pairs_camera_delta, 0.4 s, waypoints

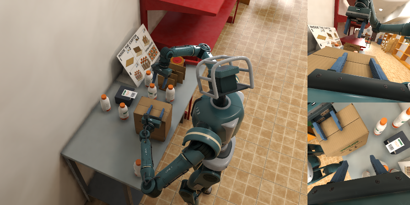R 30 -116 1734, -22 83 52, -80 -46 39, 66. L 21 39 1674, 34 -72 60, 94 26 -22, 65. Base. Camera 2432, -1 -63 -78

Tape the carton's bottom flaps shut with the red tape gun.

R: position x=+38 y=-48 z=+56 rotation rx=+5.6 ry=+12.8 rz=+5.1 | L: position x=-1 y=+4 z=+5 rotation rx=-0.4 ry=-0.3 rz=+0.2 grip=+1
